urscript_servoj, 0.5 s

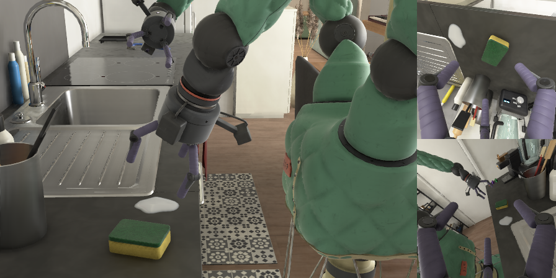R joints 13 20 18 98 61 78 43, 487 -71 297, 1 99 -16, 100 -1 2, 102. L joints 23 0 20 114 10 25 -2, 451 301 153, 35 -26 -90, -47 79 -41, 102. Torso joints 255. Camera 406 991 472, -4 -93 -36, -100 4 1
servoj([0.2336, 0.3516, 0.3129, 1.7086, 1.0586, 1.3527, 0.7510]) # right
rq_move(0) # right
servoj([0.4003, 0.0063, 0.3578, 1.9918, 0.1694, 0.4379, -0.0315]) # left
rq_move(0) # left
set_torso([0.255])

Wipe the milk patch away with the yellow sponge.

servoj([0.2375, 0.0823, 0.5299, 1.8768, -0.6990, 0.3465, 0.6117]) # left
